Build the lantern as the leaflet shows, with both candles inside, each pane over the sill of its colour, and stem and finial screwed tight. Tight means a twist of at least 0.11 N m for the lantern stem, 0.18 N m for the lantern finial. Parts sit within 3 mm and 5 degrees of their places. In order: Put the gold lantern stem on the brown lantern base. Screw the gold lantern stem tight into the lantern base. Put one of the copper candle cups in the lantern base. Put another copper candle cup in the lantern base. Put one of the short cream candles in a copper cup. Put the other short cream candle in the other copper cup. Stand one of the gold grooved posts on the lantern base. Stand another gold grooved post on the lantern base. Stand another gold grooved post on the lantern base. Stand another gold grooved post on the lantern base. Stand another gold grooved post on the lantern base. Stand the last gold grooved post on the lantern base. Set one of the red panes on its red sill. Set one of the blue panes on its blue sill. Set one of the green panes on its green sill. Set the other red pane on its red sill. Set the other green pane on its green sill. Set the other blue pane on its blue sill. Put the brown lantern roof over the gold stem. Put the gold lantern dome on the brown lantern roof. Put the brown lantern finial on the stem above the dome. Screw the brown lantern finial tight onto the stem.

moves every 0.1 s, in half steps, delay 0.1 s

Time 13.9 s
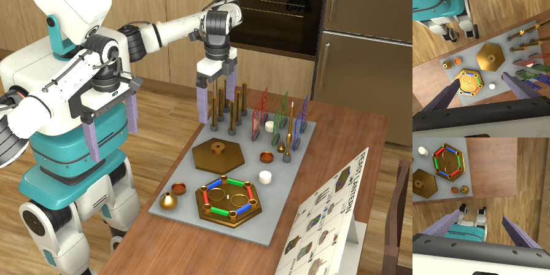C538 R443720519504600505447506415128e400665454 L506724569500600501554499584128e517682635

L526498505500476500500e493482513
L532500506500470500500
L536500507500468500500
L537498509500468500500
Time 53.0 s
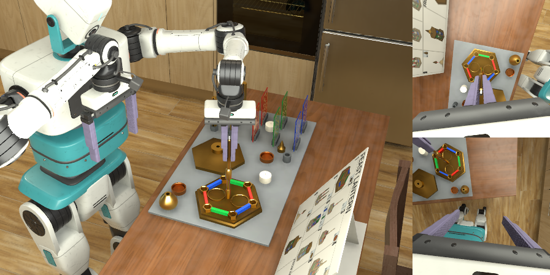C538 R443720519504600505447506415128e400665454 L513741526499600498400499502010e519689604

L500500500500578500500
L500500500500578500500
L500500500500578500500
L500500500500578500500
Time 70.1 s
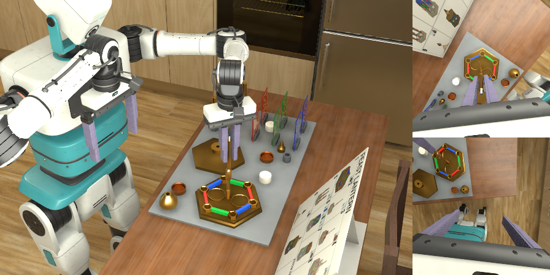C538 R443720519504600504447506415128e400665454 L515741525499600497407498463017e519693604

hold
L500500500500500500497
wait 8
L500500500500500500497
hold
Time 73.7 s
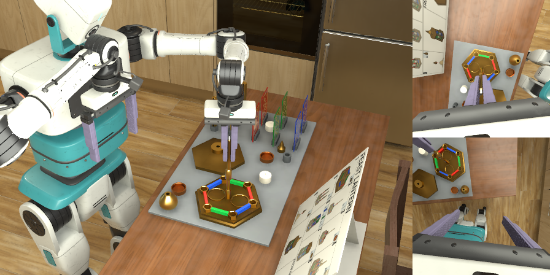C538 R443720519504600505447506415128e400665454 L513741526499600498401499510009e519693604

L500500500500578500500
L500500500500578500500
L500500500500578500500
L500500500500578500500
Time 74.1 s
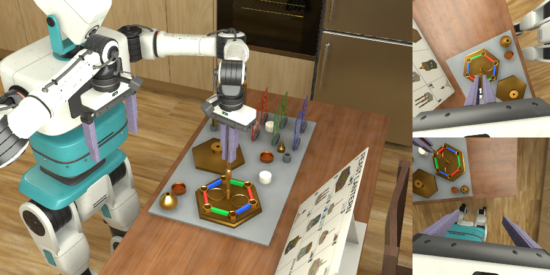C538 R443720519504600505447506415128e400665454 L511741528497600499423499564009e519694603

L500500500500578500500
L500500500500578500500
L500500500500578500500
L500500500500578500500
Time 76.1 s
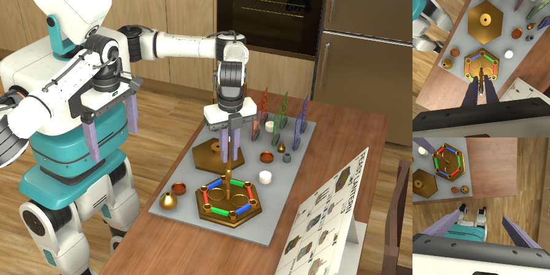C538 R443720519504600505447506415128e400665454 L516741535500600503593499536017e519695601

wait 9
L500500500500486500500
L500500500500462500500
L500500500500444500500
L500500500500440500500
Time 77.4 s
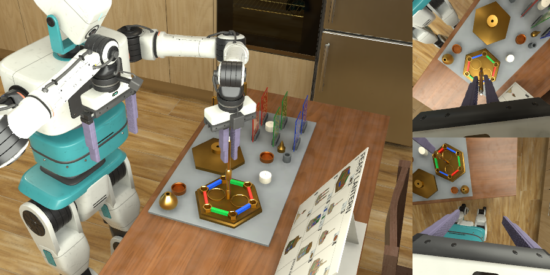C538 R443720519504600504447506415128e400665454 L515741535500600503585499553017e519695602

L500500500500440500500
L500500500500440500500
L499500498500440500500
L499500498500440500500
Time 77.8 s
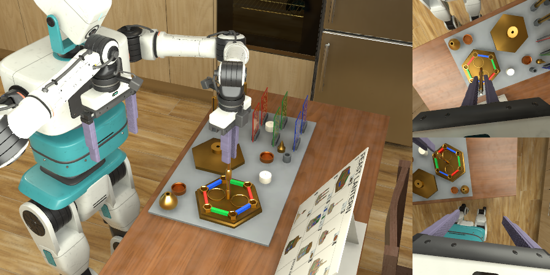C538 R443720519504600504447506415128e400665454 L513741534499600502552499586017e519695602

L498500501500440500500
L500500500498440501500
L500500500498440501500
L500500500501438502500
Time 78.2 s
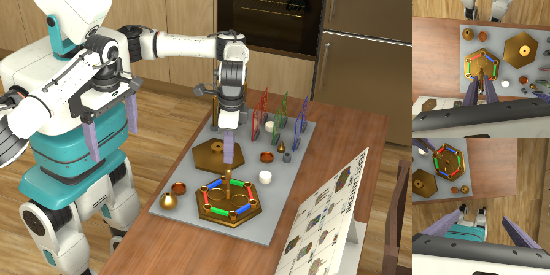C538 R443720519504600504447506415128e400665454 L511741533498600501508499600017e519695602

L500500500501438502500
L500500500500440500500
L500500500500440500500
L500500500500440500500
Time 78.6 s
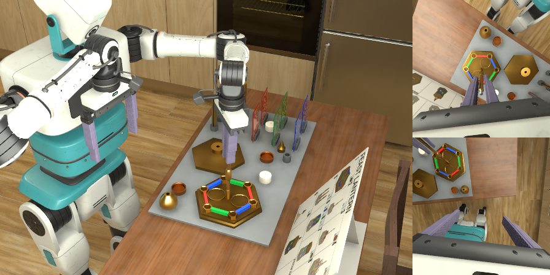C538 R443720519504600505447506415128e400665454 L510741531497600500462499592017e519695603

L500500500500440500500
L500500500500440500500
L500500500500440500500
L500500500500440500500
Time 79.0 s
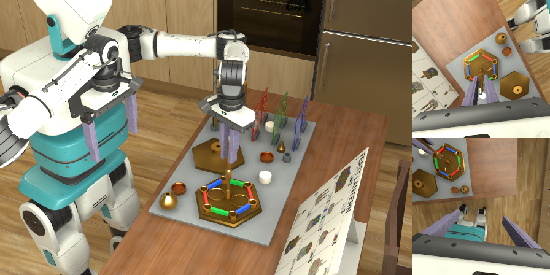C538 R443720519504600505447506415128e400665454 L511741529497600499425499566017e519695603

L502500499500440500500
L502500499500440500500
L500500500500440500500
L498500501500440500500
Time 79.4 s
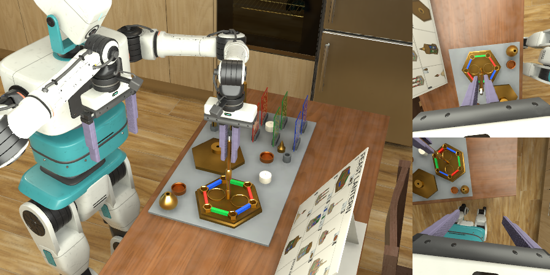C538 R443720519504600505447506415128e400665454 L512741527498600498403498525017e519695603

L500500500500438500500
L502500499500438500500
L500500500500440500500
L500500500500454500500
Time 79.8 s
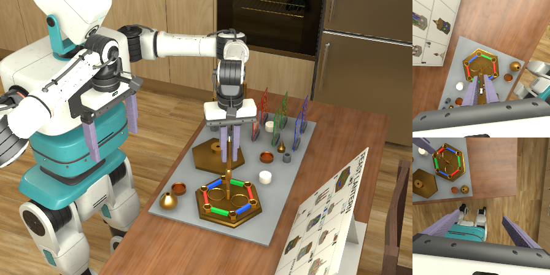C538 R443720519504600505447506415128e400665454 L514741525499600497402498478017e519694603

L500500500500478500500
hold
L500500500
hold
hold
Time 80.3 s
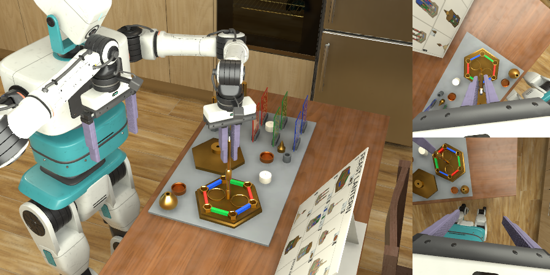C538 R443720519504600504447506415128e400665454 L515741525500600497407498464017e519694603

hold
hold
L500500500500500500497
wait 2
L500500500500500500497
hold
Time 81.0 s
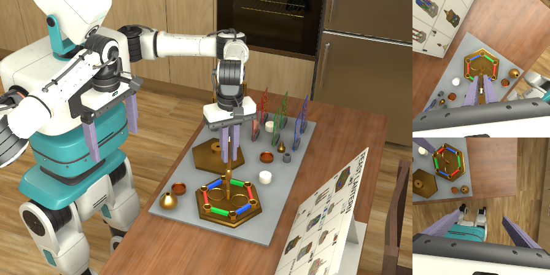C538 R443720519504600504447506415128e400665454 L515741525500600497407498464014e519694603

L500500500500500500497
hold
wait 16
L500500500500518500500
L500500500500550500500
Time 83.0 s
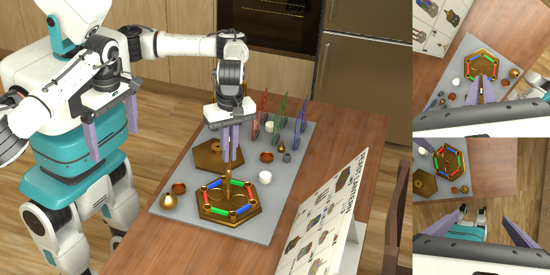C538 R443720519504600504447506415128e400665454 L515741525500600497406499465010e519694603

L500500500500572500500
L500500500500578500500
L500500500500578500500
L500500500500578500500
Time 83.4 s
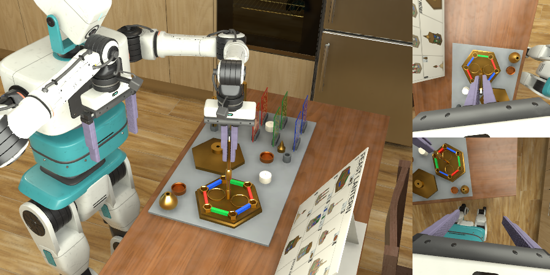C538 R443720519504600505447506415128e400665454 L513741526498600497401499510010e519695603

L500500500500578500500
L500500500500578500500
L500500500500578500500
L500500500500578500500
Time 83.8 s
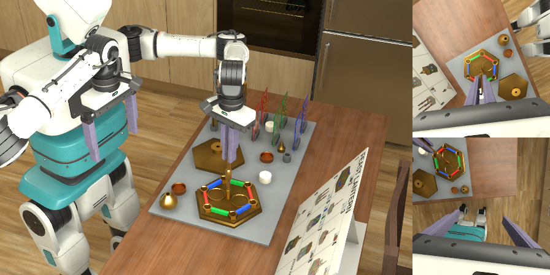C538 R443720519504600504447506415128e400665454 L511741529497600499429499570010e519695603

L500500500500578500500
L500500500500578500500
L500500500500578500500
L500500500500578500500
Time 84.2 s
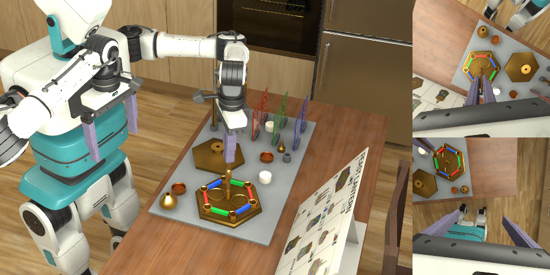C538 R443720519504600504447506415128e400665454 L511741532497600501480499598010e519695602

L500500500500578500500
L500500500500578500500
L500500500499578498500
L502500499499578498500
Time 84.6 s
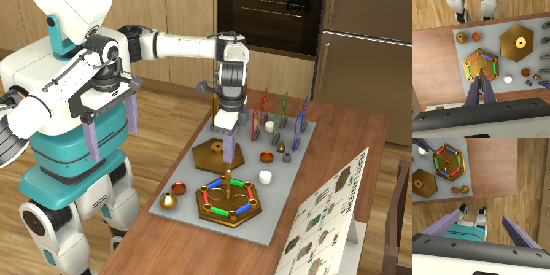C538 R443720519504600504447506415128e400665454 L512741534498600502539499592010e519695602

L502500499500578500500
L500500500500578500500
L500500500500578500500
L502500499500560500500
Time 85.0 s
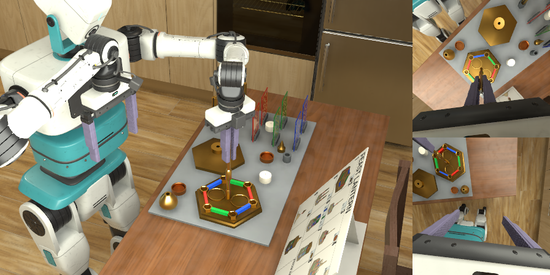C538 R443720519504600504447506415128e400665454 L515741535500600503584499554010e519695601

L500500500500528500500
hold
hold
L500500500500500500507
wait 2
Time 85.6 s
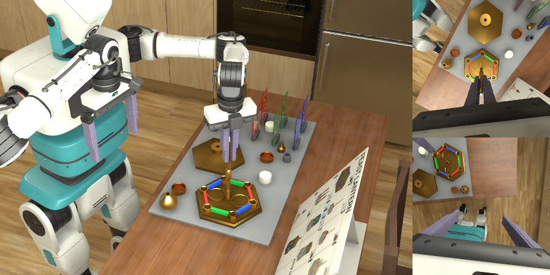C538 R443720519504600504447506415128e400665454 L516741535500600503593499536010e519695601

hold
hold
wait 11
L500500500497500500500e502490509
hold
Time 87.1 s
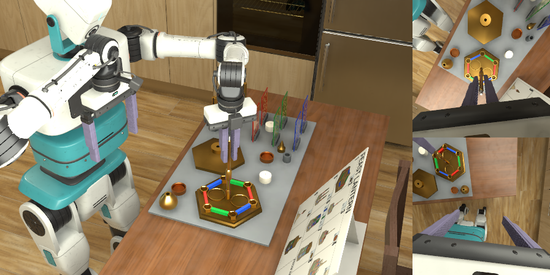C538 R443720519504600505447506415128e400665454 L516741535500600503593499536017e519695601

hold
L499500498e499490506
L499500498499500498500
L500498500
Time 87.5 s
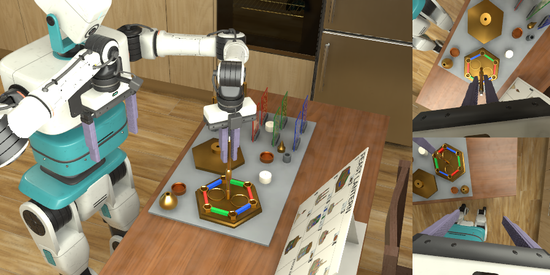C538 R443720519504600505447506415128e400665454 L516741535500600502593499536017e519693603

hold
hold
L500502500500496500500
L500502500500474500500
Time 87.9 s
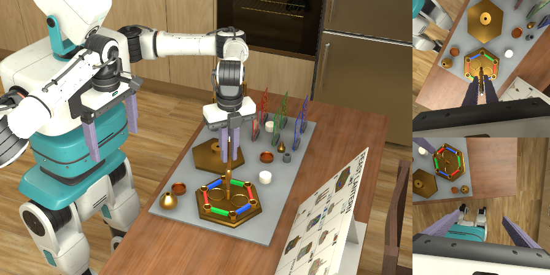C538 R443720519504600504447506415128e400665455 L516741535501600501593499536017e519693603

L500500500500452503500
L502500499500442503500
L503500500500438500500
L500500500500438500500
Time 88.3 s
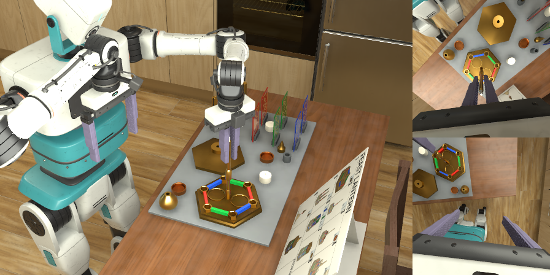C538 R443720519504600504447506415128e400665455 L515741535500600501578500563017e519693603

L498500501500440500500
L498500501500440500500
L500500500500440500500
L500500500500440500500
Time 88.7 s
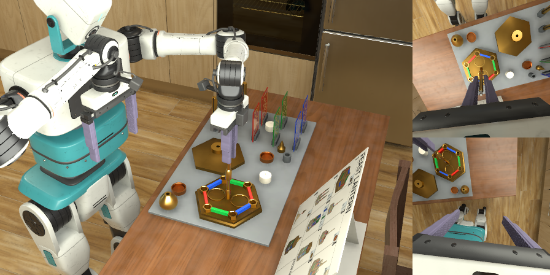C538 R443720519504600505447506415128e400665455 L513741534500600501541499591017e519692603

L500500500500440500500
L500498500500440500500
L500498500500440500500
L500500500500440500500
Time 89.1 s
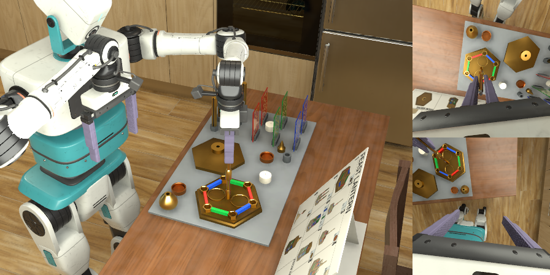C538 R443720519504600504447506415128e400665455 L511741532499600501496499600017e519692603

L499500498498440501500
L499500498498440501500
L500500500500440500500
L502500499500440500500
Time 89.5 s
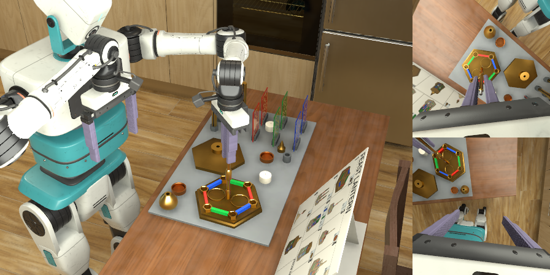C538 R443720519504600504447506415128e400665455 L511741530498600500452499588017e519692603

L502500499500438500500
L500500500500438500500
L500500500500440500500
L500500500500440500500
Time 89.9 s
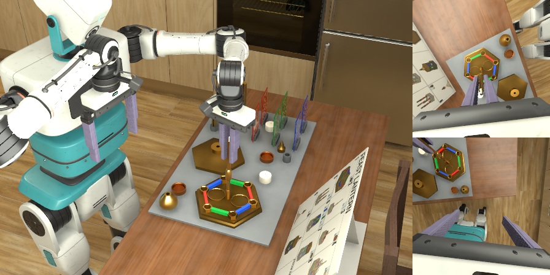C538 R443720519504600504447506415128e400665455 L511741528499600499421499561017e519692603

L500500500500440500500
L498500501500440500500
L498500501500440500500
L501500502498440501500
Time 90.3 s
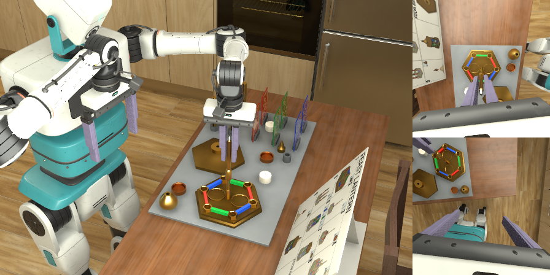C538 R443720519504600505447506415128e400665455 L512741526499600499401499513017e519691603

L503500500498440501500
L500500500500444500500
L500500500500466500500
L500500500500488500500
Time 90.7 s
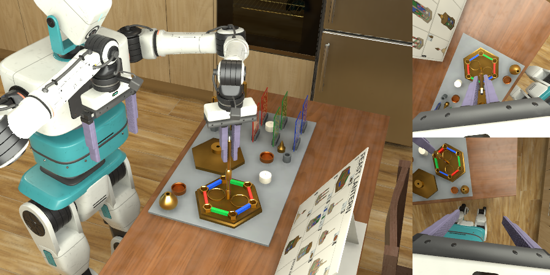C538 R443720519504600504447506415128e400665455 L515741526499600498405499469017e519691604

hold
hold
hold
L499500498
hold
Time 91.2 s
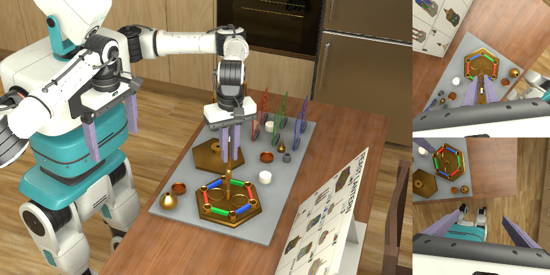C538 R443720519504600505447506415128e400665455 L515741526499600498407499464017e519691604

hold
hold
L500500500500500500497
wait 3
L498500501500500500497
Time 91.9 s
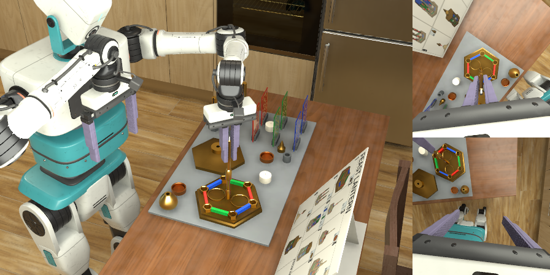C538 R443720519504600504447506415128e400665455 L515741525499600498407499464014e519691604

hold
L500500500500500500497
hold
hold
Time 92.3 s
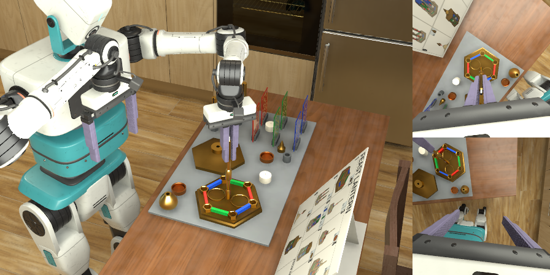C538 R443720519504600504447506415128e400665455 L515741525500600498407499464010e519691604

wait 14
L500500500500518500500
L500500500500550500500
L500500500500572500500
L500500500500578500500
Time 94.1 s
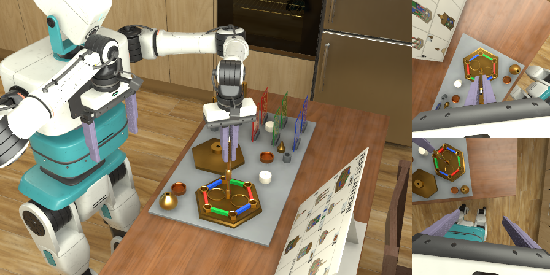C538 R443720519504600504447506415128e400665455 L514741526499600498403499474009e519691604

L500500500500578500500
L500500500500578500500
L500500500500578500500
L500500500502578499500
